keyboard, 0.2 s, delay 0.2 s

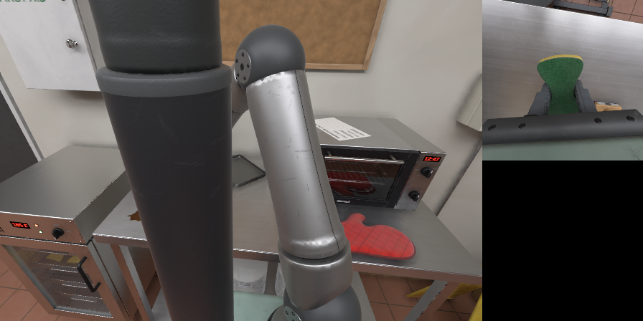R -98 511 565, 0 100 0, -99 1 -11, 36. Base. Camera 579, 1 51 86, 100 -1 0

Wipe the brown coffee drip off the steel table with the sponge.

> a45 w3 e3 x2
